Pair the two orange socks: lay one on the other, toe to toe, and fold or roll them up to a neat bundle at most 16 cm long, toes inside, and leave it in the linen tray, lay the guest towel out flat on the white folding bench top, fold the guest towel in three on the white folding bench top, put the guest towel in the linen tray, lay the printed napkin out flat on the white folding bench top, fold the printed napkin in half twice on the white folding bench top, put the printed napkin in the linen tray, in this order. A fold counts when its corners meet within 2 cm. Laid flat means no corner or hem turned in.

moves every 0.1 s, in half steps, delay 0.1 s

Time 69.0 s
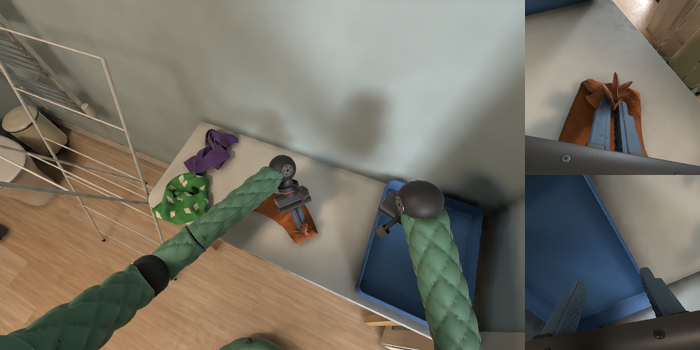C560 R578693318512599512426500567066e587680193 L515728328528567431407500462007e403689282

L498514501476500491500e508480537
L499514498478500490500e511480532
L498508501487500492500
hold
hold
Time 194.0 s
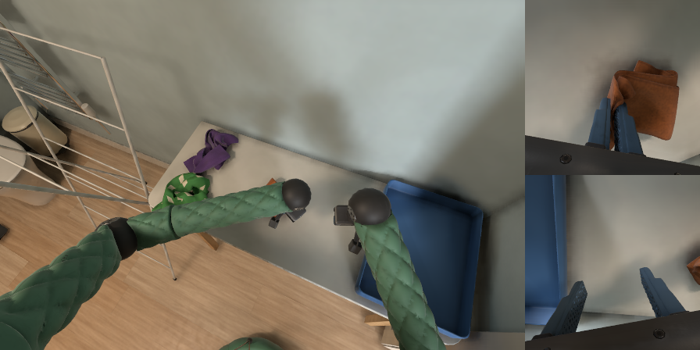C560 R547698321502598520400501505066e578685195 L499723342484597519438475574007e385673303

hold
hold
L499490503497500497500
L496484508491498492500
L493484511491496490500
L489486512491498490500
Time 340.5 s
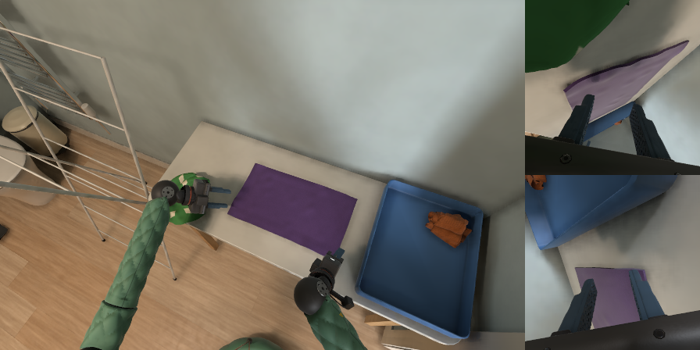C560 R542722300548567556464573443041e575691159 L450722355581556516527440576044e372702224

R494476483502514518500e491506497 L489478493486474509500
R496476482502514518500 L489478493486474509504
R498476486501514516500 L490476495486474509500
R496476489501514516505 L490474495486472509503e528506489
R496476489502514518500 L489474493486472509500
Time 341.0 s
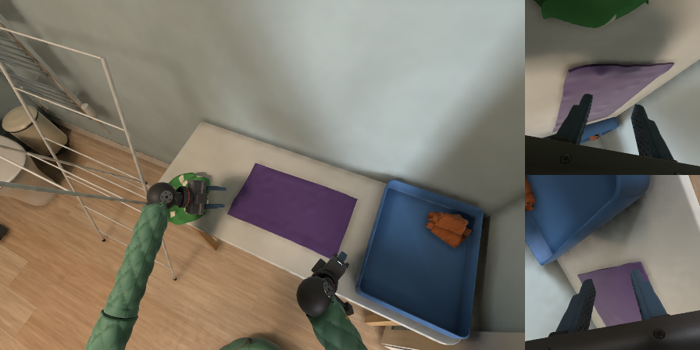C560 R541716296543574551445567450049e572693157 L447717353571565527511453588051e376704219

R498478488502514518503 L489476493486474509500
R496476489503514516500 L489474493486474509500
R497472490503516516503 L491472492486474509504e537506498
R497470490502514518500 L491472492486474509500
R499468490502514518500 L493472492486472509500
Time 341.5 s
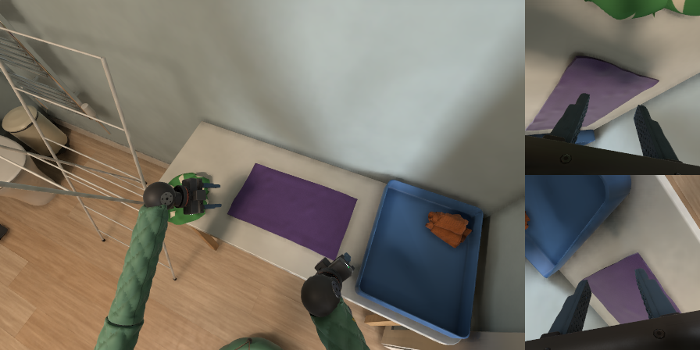C560 R540710294537580547429557459055e567695155 L444710352558574533491465593055e384705216

R499470490501514516500 L494472494486472509500
R498470492501514516505 L494468494486474509504
R500470494502514518500 L491468492486474509500
R499472496501514516500 L489470493486476509500
R499480498501508510500 L494480496492484507500
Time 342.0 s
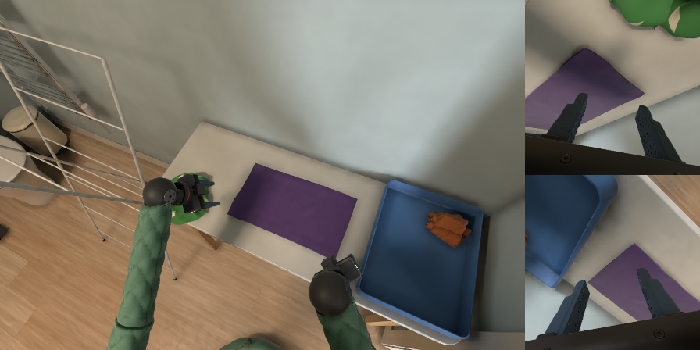C560 R539703292529585544416545470060e561697156 L442703350543583536470476592059e392706218

L497492499497494503500e516500511
R499498498 L499498498
hold
hold
hold
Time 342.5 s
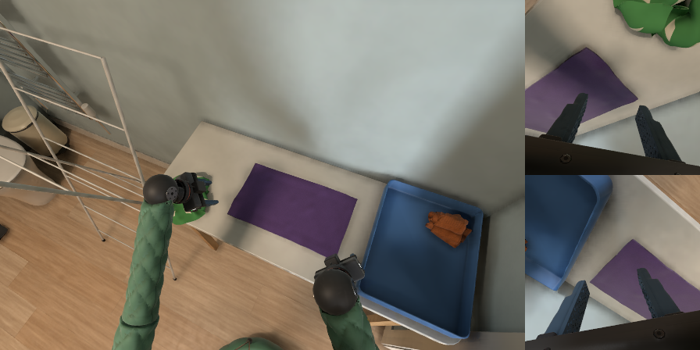C560 R539701292528585544414543472060e560698156 L442702350539585536466477591059e393706219

hold
R498498501
hold
R499498498
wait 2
R486500540497508505504 L504498499497494499504
R472502583494516508500 L508498499494486500500
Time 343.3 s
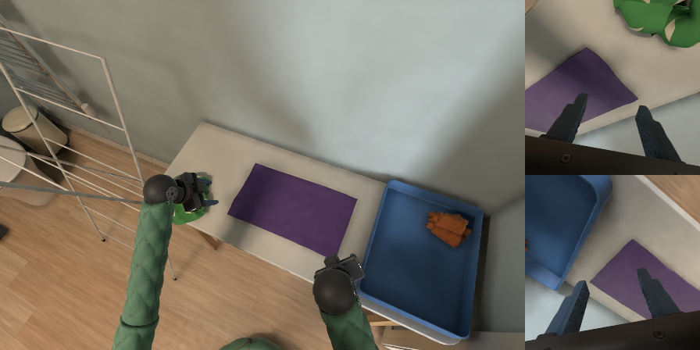C560 R538702295528586543413541473061e558698160 L442701350539585536465478591063e394706219

R465502604493520511500 L509502501494484500500
R466502602491520511500 L509504503494484500500
R467504597493520511500 L510506499494484500500
R469508590493520511500 L510506497496484499500
R467508585494520513500 L511508494496482499500
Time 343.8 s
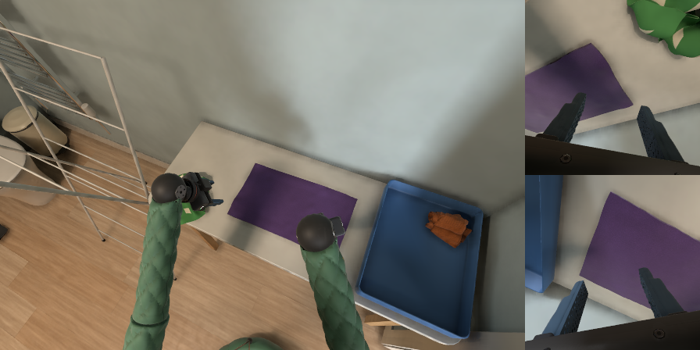C560 R530704322526592531406531488064e541701191 L445704351534587536451483586063e402706218

R465504581494520513500 L511510494494482500504
R465506579493520511500 L511512496494484500500
R462508578495518510505 L512512498494484500500e540498501
R460510576495518510500 L512512498494484500500
R461510574493520511500 L511512496494482500500
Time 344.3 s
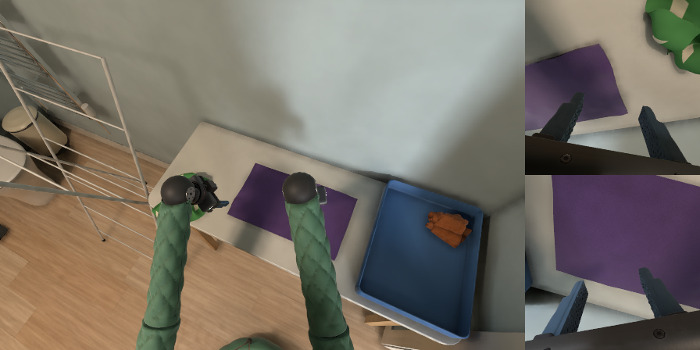C560 R520707344521596521402521503069e526696215 L447707351529589536439489578067e411706216

R458512571493520511500 L513514494494482502500
R452512566495518510500e454464578 L513514496496484501500
R451514562495518510500e481460578 L516516497496484499500
R459516555495518510500e498458572 L513514496496486499500
R478510535496512508503e527468550 L510508497496490501500
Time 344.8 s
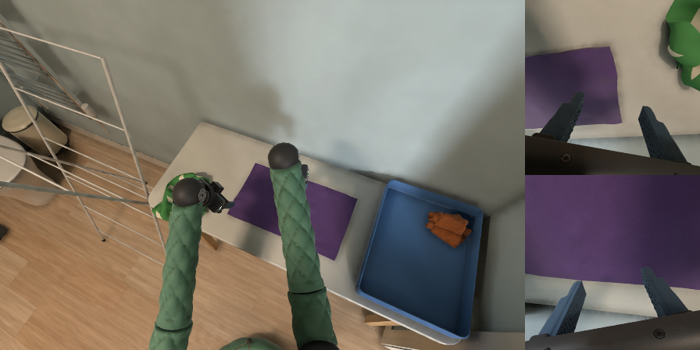C560 R508712363515598511403512520069e517686234 L451712350523591535427492568067e419705214

Re558478529 L505502496498496501500
R503496497503500501496e578482519
Re580476518
Re575472522
R503498497500500500505e573468524
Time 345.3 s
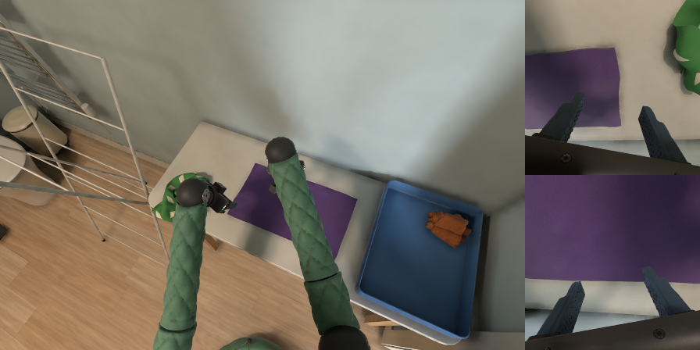C560 R507712364514598511403511522067e534681239 L451713350523591535426493567067e420705214

R501498497498500501514e572466527
Re570462528
R503496497501498502500e567458524
Re565454525
R503496495501500502486e562452528
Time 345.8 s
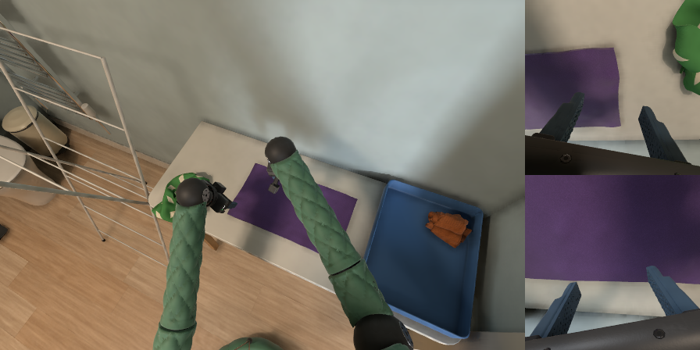C560 R507712365514598511403511521081e553672245 L451713350523591535426493567067e420705214

R501496496e557450532
Re552446531 L499496498
Re550442532
R499498498e540444533 L501498497
R482502516497506505500e498462539 L505506496498494501500e503500510
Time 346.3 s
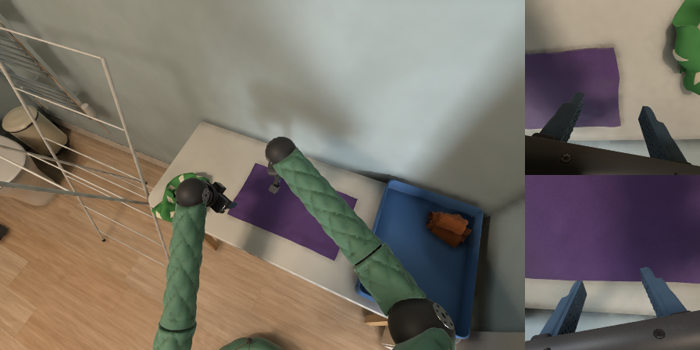C560 R506713365514599511403511522067e567658252 L451713350523591535426493567067e420705214

R464508539495514510500 L511514494496488499500e501500510
R449514550493516511500 L513522496494484500500e493502511
R452520552494512508500 L513526496494484500500
R450526552496510506500 L515528495496484499500e516498503
R452534552497510505500 L518530492496484499500e504500507
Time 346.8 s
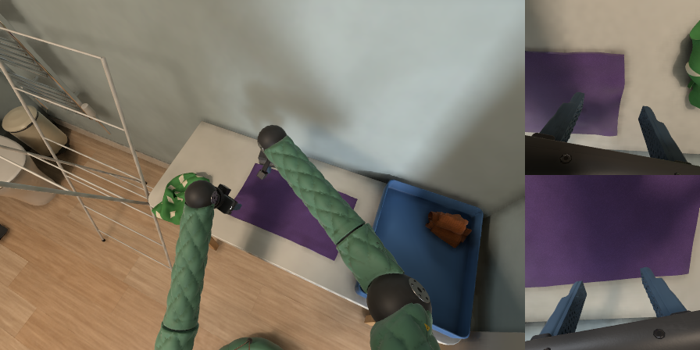C560 R495718377507600504406506532067e551655263 L455719349518593533418496557067e421705213

R449540550498512507500 L518532492494484500500e485502513
R449546548498512507500 L519534494494484500500
R447546543497510505500 L519536494496484499500e515498508
R450542535497510505500 L520536491496484499500e507500508
R468526519 L513522494
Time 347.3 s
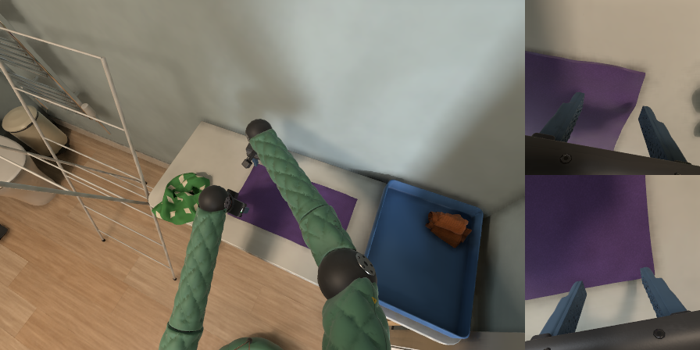C560 R481730390502600499409502542067e525649274 L460730348514594530410499544067e420705212

R489508504 L505506496498496501500
L503498495
hold
L501496497
hold
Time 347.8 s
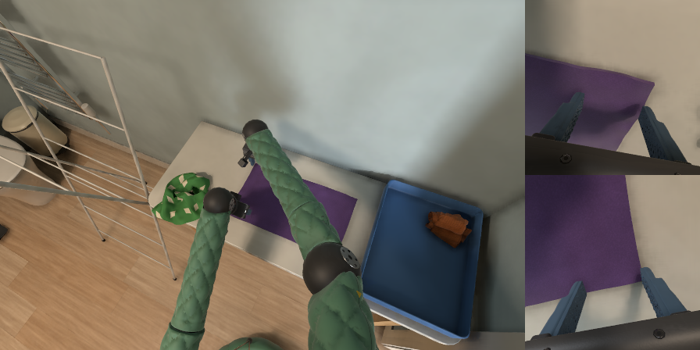C560 R480732391501600500410501543067e523648275 L461731348513595530410499543067e420705212

hold
R501494496 L498498501
hold
L501496497
hold
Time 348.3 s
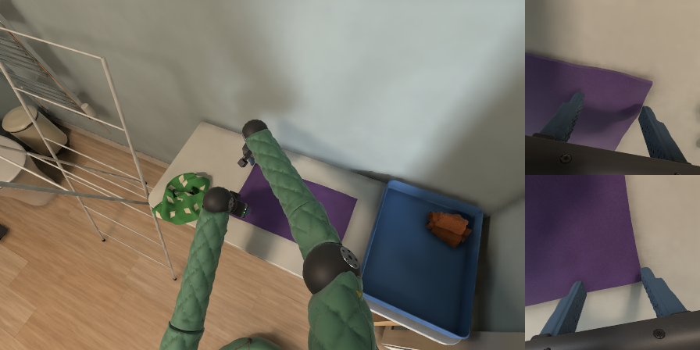C560 R480732391501600500410501543067e523648275 L460731348513595530410499543067e420705213

hold
R500502494 L501504496
R502510493 L501512496
R503514491 L500514494499500498500
R504512492 L502512493
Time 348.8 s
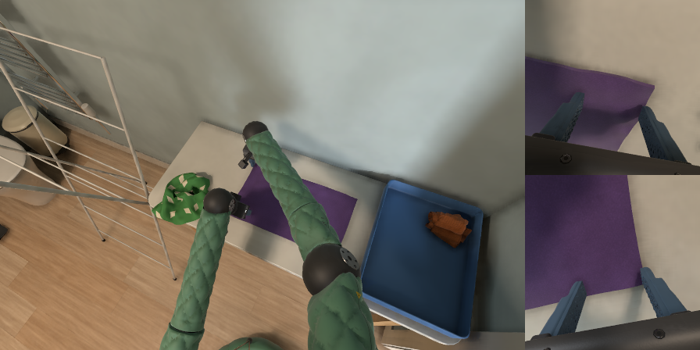C560 R480734391501600500410501543067e522649274 L460733348514595529410500543067e420705212

R504512492 L502512493
R502510493 L502510493
R502508493 L500508494500502500500
hold
hold
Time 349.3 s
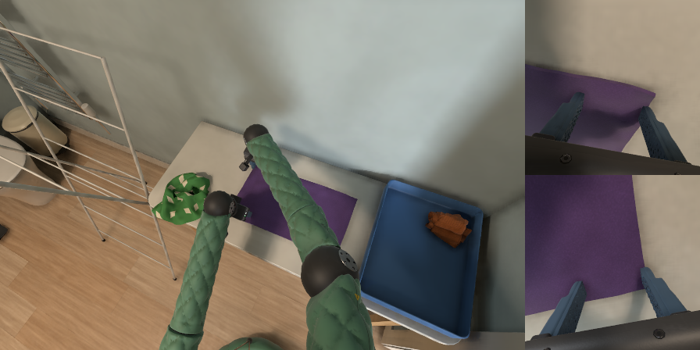C560 R480736390501600500409501542067e522649274 L460735347514594530410500543067e419705211

R503506495
R503506495500502500492 L501506496500500500490
R506506492 L503506495500500500490
R508506491500500500492 L504506492498500501493
R510506491 L508506491
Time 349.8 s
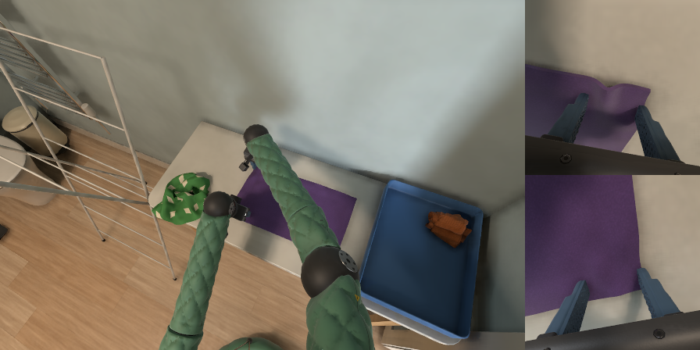C560 R481736390501600500410501543053e522650274 L461735347514594530410500543058e420705211

R510506491498500501493 L510506491498500501490
R511506490 L510506492
R510508491500500500494 L508506493500500500490
R510508492 L508506493500500500490
R510506492500500500492 L508506493500500500495
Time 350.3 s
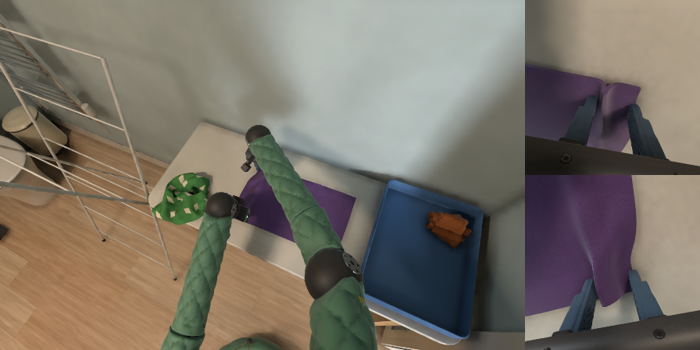C560 R482736389501600500410501543039e524650273 L462735346514594530410500543037e420705210

R512506492 L508506493e489502512
R510506491500500500494 L508506493497500499492e478502516
R510506491 L508508493
R510506492500500500493 L510508492498500501492
R512506492 L512506492
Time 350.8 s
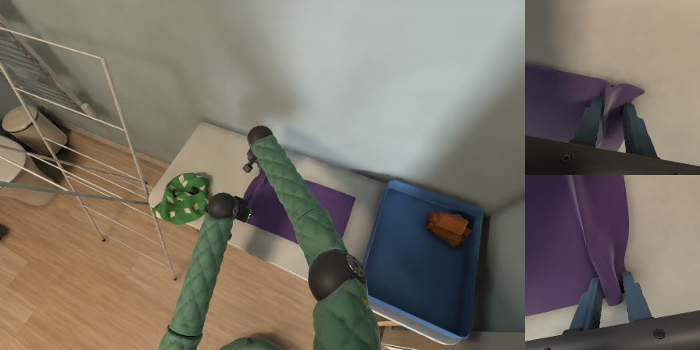C560 R484736388501600500409501542019e526651272 L464735345514594529410500543019e418705211

R511506490500500500493 L511506494500500500492
R511506490 L511506494
R510506491500502500492 L508508493500500500493
R510506491 L510508492
R511506490500500500494 L510508492497500499495
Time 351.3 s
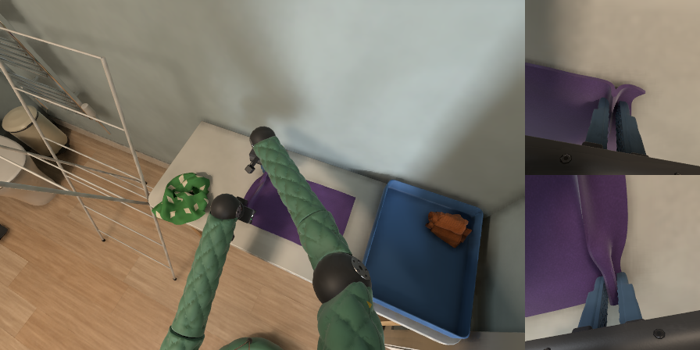C560 R485736387501600501410500543013e528652271 L466735344514594530410499543010e419705210

R511506490497500499494 L512508492497500499495
R512506492497500499494 L510506492
L508506493
R508506493
L503506497499500498490
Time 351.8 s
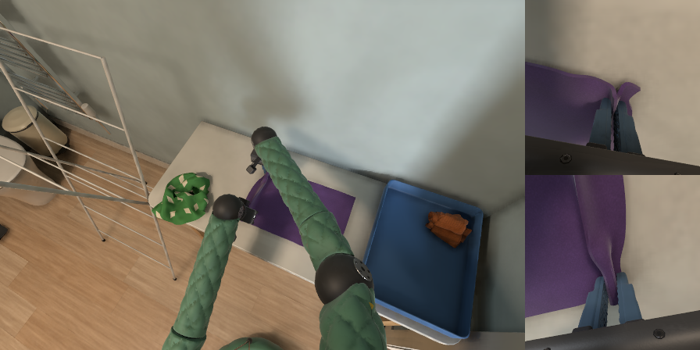C560 R487736387501600500410501543013e529653270 L467735344514595530410500543005e420705210

hold
hold
R506502494 L504502494
R508496493 L504496494
R510490492 L506492494
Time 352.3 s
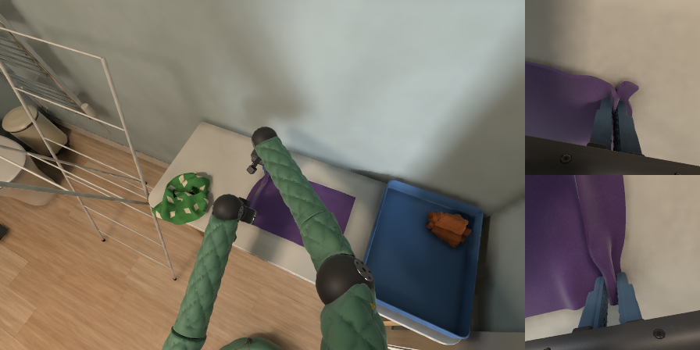C560 R487736386501600500410501543013e530653270 L468734344514594530410500543005e420705210

R510484492 L508486493
R510478491e512492504 L510480491e495502516
R511476488 L511478490e480504521
R515474489 L513476489e473504528
R514476491 L518476490
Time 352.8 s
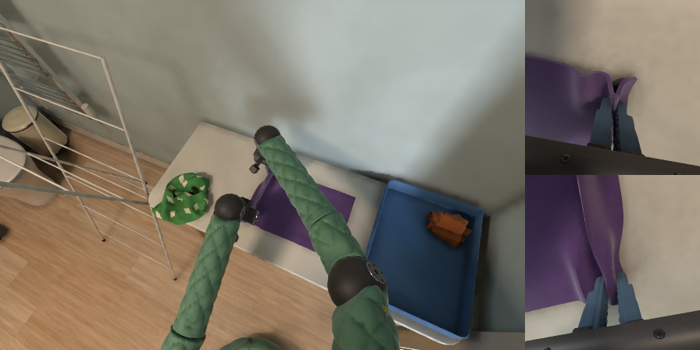C560 R490731385501600500410501543013e537654268 L471730342515594529410501543005e416706211

R511484494 L511486494
hold
L501498497
hold
R501496496
hold
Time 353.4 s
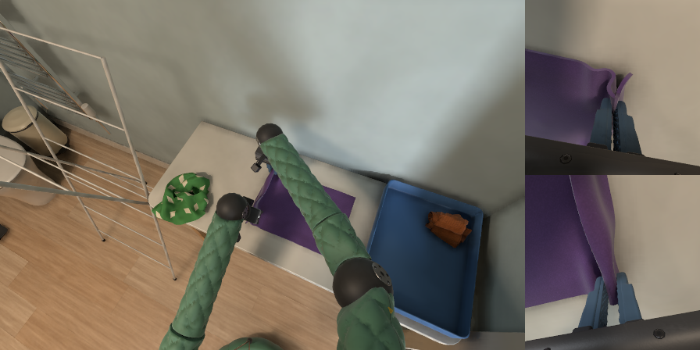C560 R491730384501600499410501543013e538654268 L472729342515594529410501543005e416706212

hold
L503498495
hold
hold
hold
R510490492 L505480496
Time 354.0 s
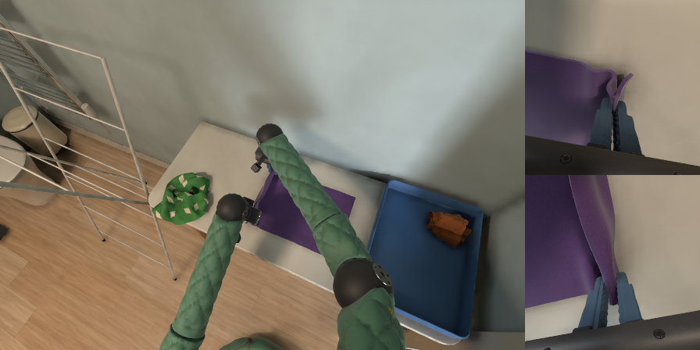C560 R492730384501600499410501543013e538654268 L472729341515594529410501543005e417706211

R518482490 L510462492
R523480488 L513458489
R525482487 L515464489
R525488487 L520470489
R525490486 L525476487
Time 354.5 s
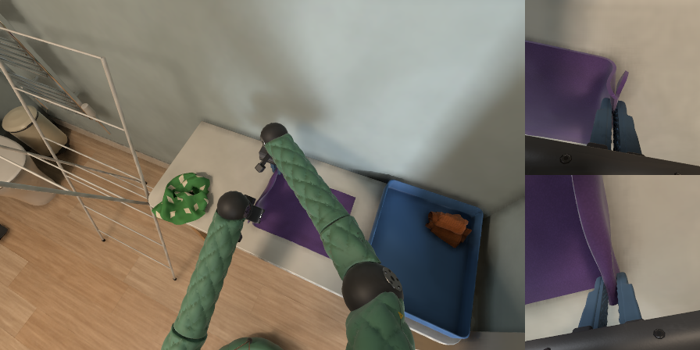C560 R497726382501600500410501543013e545655265 L475721340515594529410501543005e420706212

R527494485 L529484486
R528496482 L530490484
R527496481 L532494481e494500519
R532498481 L535496478e473502528
R529498484 L536496480
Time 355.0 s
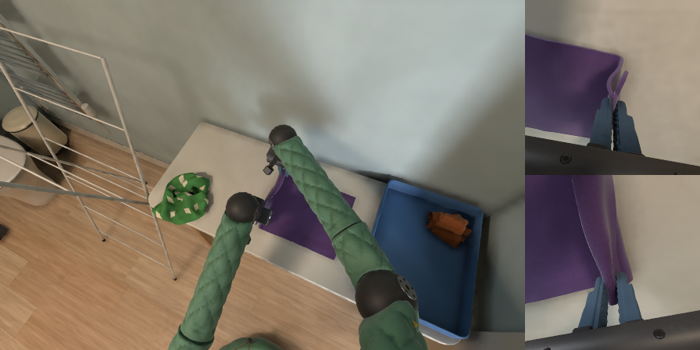C560 R504726378501600500410501543013e552657261 L483718336514595529410500543005e419705213

R527500485 L536498482
R525502486 L534502482
R521504487 L530506482
R520508489 L530510482500502500500e511500507
R518512490 L527514485e490502520
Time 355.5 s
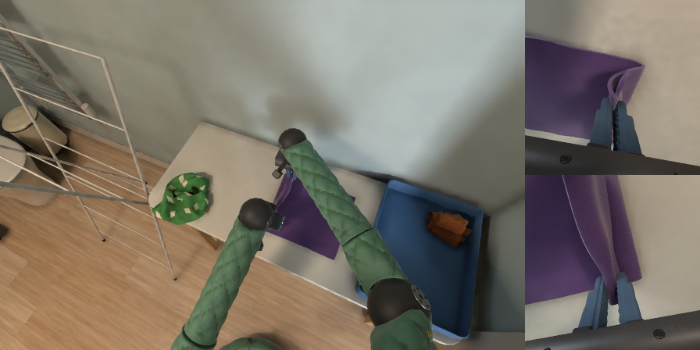C560 R510727375501600500410501543013e556658258 L492719332515595529410501543005e422705212

R516514491 L523518488e475504531
R514512491 L522520489
R512512492 L520520489
R512510492 L517518488
R512512492e501496504 L513516489
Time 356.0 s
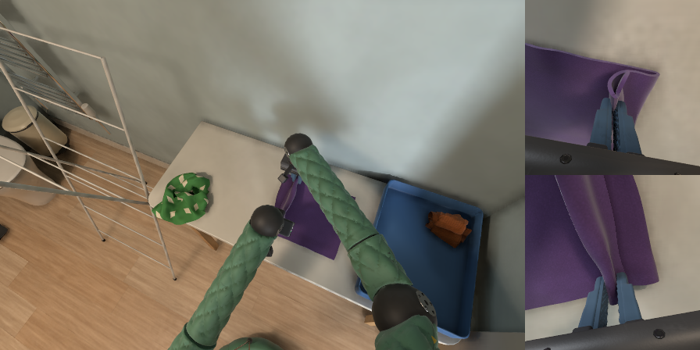C560 R514731374501600499410501543013e558660255 L498725329515595529410501543005e419706213

R510512492 L511514490
L508508493
hold
hold
hold
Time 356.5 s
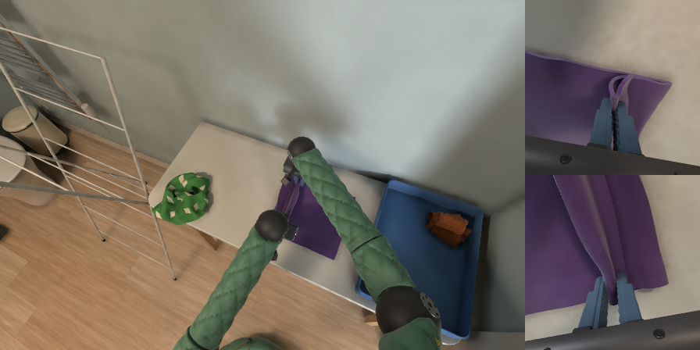C560 R516733373501600500410501543013e559660255 L500728327515595529410501543005e419706212

hold
hold
L498498501
hold
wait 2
R499498496 L489486506
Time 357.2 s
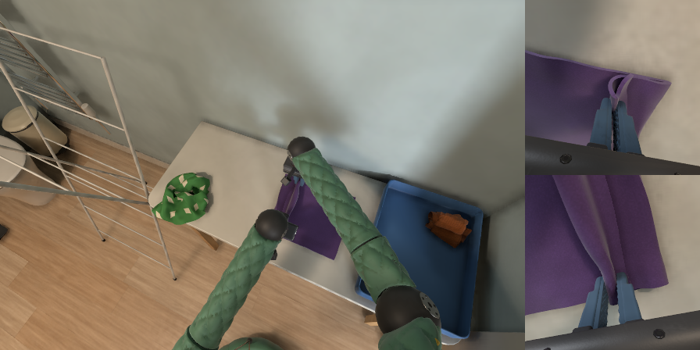C560 R516733373501600500410501543013e559660255 L500728328515595529410501543005e419706213

L479476513
L471472516
R499496496 L471476514
R499494496 L465478514
L463478514
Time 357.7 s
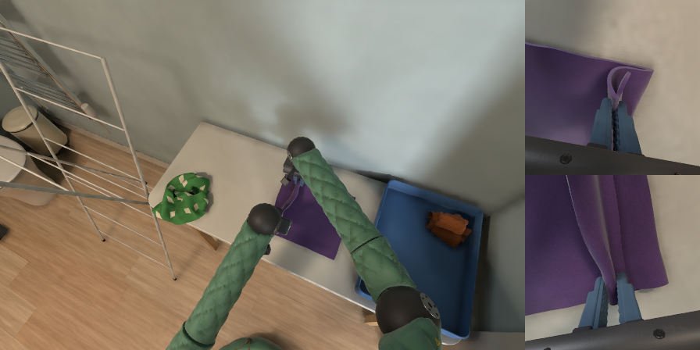C560 R516733372501600500410501543013e560660255 L494723331515595529410501543005e416706216

R497494499 L466480513
L474486511
L490498503
L503508497
L512516492
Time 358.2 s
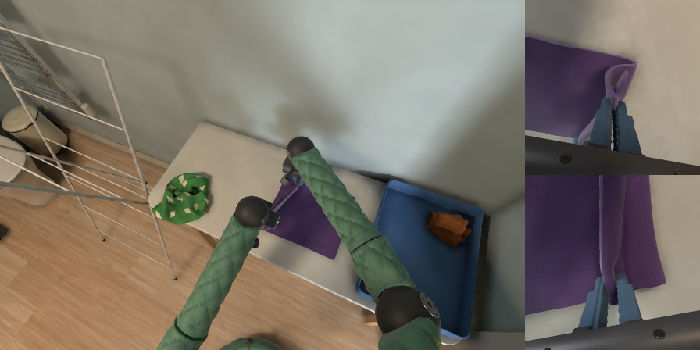C560 R515733373501600499410501543013e559660255 L488720335515595529410501543005e414706217

R502498499 L517522488
R503500497 L518522486
R501500497 L518520486501498502500
R501500497 L517516488506496511500
R499500498 L518514492510494518500
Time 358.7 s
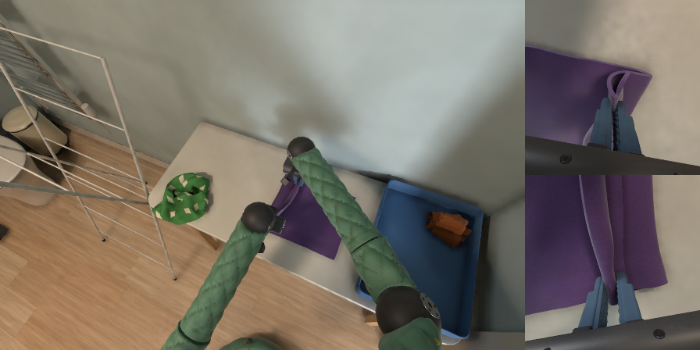C560 R515733373501600500410501543013e559660255 L492726332513595530409499542005e416706215

R501502497 L518512492512492523500
L518510492513490525500
R503500497 L518506490513490525500
R503500497 L517504488511492522500
L511500490507494515500
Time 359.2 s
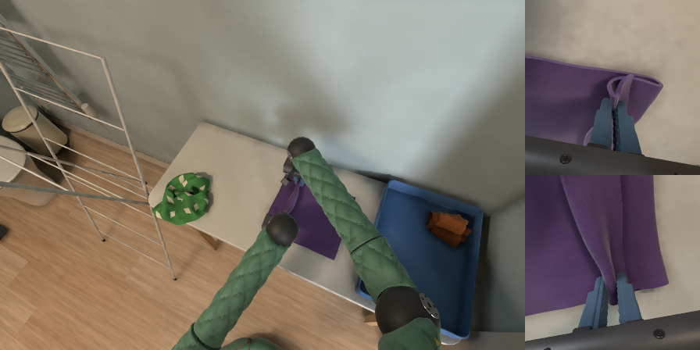C560 R516734373501600500410501543013e559660255 L497730330490591540409476534005e420706216

hold
R499500498
hold
hold
L490488503
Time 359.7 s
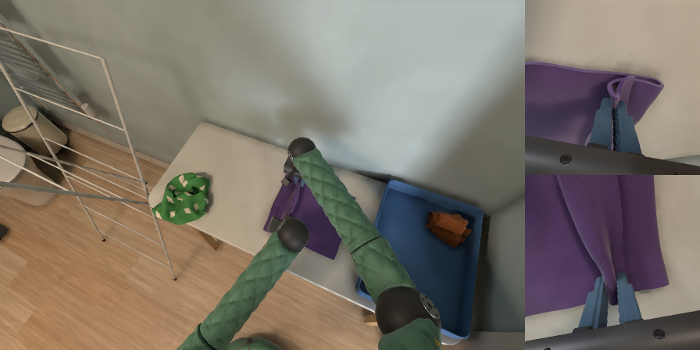C560 R516734373501600500410501543013e559660255 L498730329486590541410471532005e421706216

L482480508
R499498498 L476474510e490498522
R497496499 L474476511
R497494499 L477478512
L476482510
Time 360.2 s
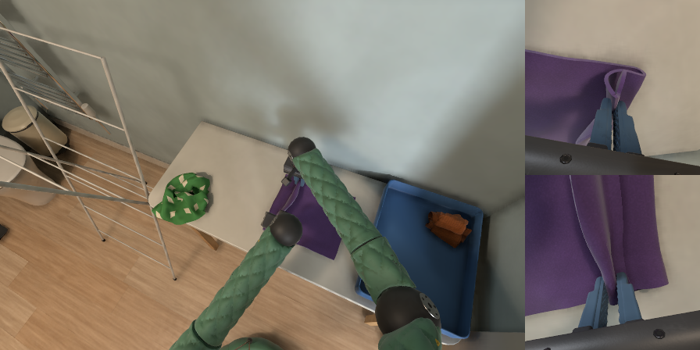C560 R516733373501600499410501543013e559660255 L492725332486590541410472532005e418706218

R496494499 L471484514
R494492502 L464484518
R492490502 L461482523
R492490502 L464482524
R492490501 L471486520
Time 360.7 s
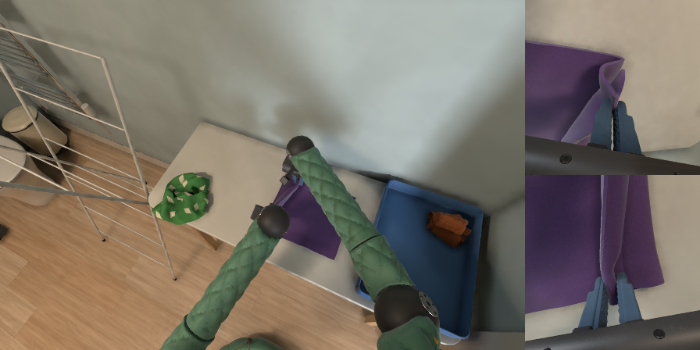C560 R514732373501600499410501543013e558659256 L484721338486590541410472532005e414706221

R496492499 L480492511
L496502499
R501498497 L508510491
R503502497 L518518486
R505504496 L522524484
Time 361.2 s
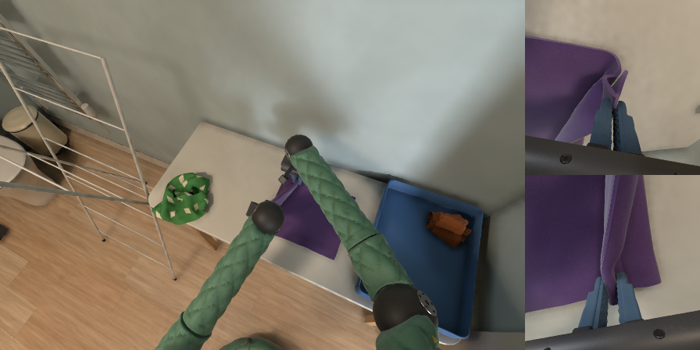C560 R514732374501600499410501543013e558659256 L483723338486590541410471532005e413706221

R505504496 L525522481
R503504497 L525516481
R503502495 L524512484
R503502495 L522512484
L522510484
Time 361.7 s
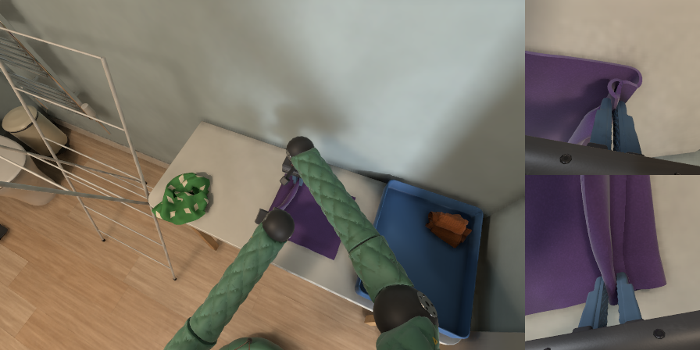C560 R515734373501600500410501543013e558660255 L490728334486590541410471532005e416706218

R503502497 L520506485
L518504486
R503500495 L517504488
R501500496 L510502492
L503498497
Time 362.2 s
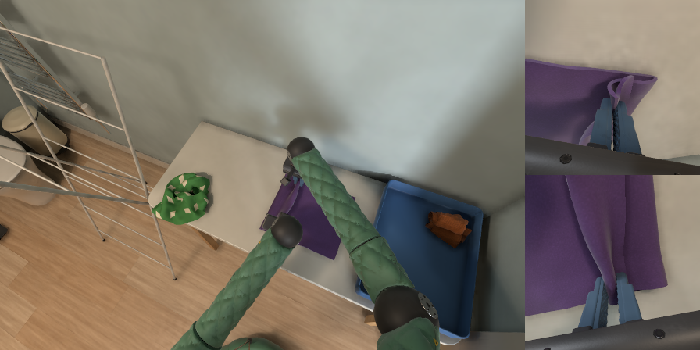C560 R515734373501600500410501543013e559660255 L494730331486590541410471532005e419705216

hold
hold
R506500494500500500515 L505498496497504490514
R512500492500500500525 L510498492492506484528
R514500491 L513496489489508480500
R510498492502500499517 L513496489489508480533
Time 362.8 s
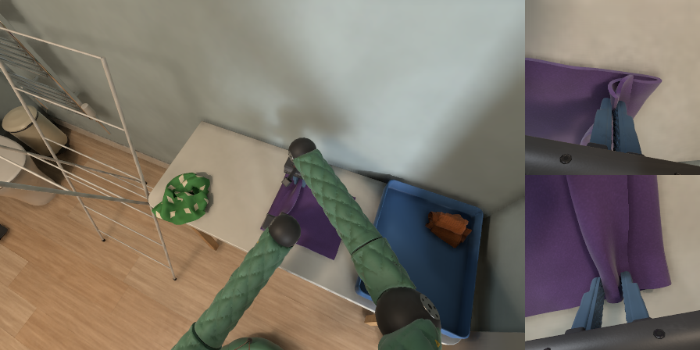C560 R517734372501600500410501543038e560660254 L496730330494592538409480536024e419705215

R512498492 L514498491491508478500
R514496491500500500513 L514498491491508478515
R514496491 L514496491493506485500
R514496491500500500512 L514496491497504490514
R514496491 L516498492
